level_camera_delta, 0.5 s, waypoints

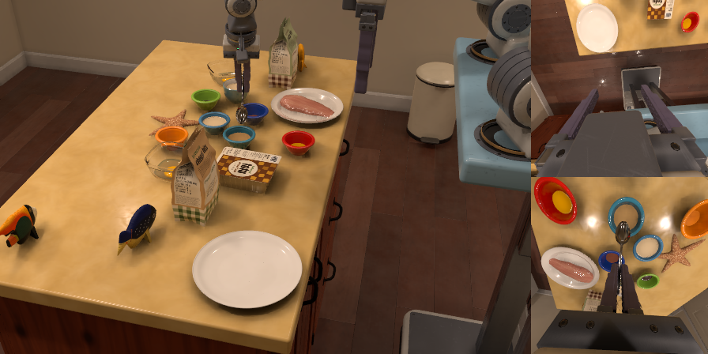R -47 647 1273, 1 97 24, -100 0 4, 6. L 155 392 824, 0 100 0, 23 0 97, 80. Camera 776, 1 58 81, 100 -1 0

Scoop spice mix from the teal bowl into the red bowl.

R498504506504502500494 L500500500
